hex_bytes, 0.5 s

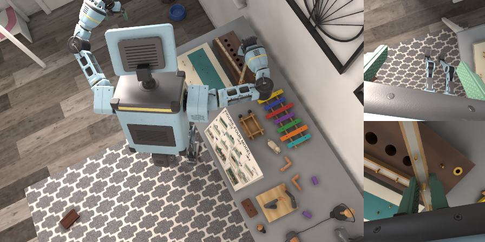R 186 1787 944, 0 100 0, 95 0 -30, 17. L -582 1518 1135, 0 100 0, 100 0 -9, 110. Base. Camera 1926, -12 95 30, 99 12 0

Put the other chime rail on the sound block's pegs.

AB868484380E7FB389EA6800800800800800800000800800800
